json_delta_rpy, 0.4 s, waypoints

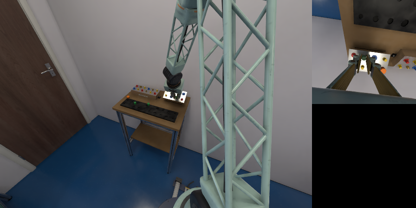R 719 -255 977, 40 -40 -82, 70 71 0, 19. Base. Head -21 39. Camera 60 179 1523, 72 -28 -63, -36 -93 0

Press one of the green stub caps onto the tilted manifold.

{"arm": {"position": {"x": 2.9, "y": -2.8, "z": -5.4}, "grip": 0.09}, "base": {"forward": 0.0, "left": -0.1, "turn_left": 0.0}, "head": {"pan": 0.1, "tilt": 0.0}}
